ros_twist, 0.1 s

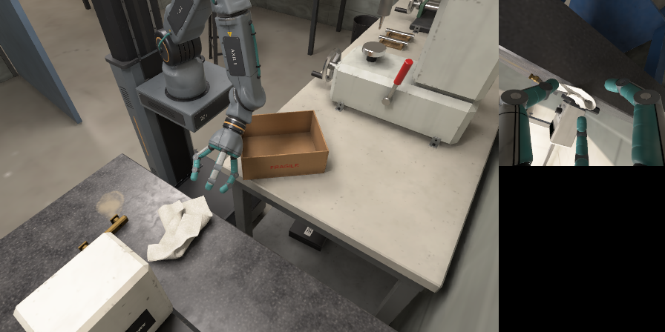R 439 -298 122, 8 -80 -59, 100 10 0, 80, tips 0 -48 147, 41 24 146, -42 24 146. Camera 866 -655 771, -43 53 -73, 80 60 -3

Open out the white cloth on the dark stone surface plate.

twist: {linear: {x: 0.000, y: -0.016, z: -0.045}, angular: {x: -0.34, y: -0.12, z: -0.01}}
gripper: {position: 0.080}
thumb: {thumb_x: 0.000, thumb_y: 0.000, thumb_z: 0.000}
index: {index_x: 0.000, index_y: 0.000, index_z: 0.000}
middle: {middle_x: 0.000, middle_y: 0.000, middle_z: 0.000}
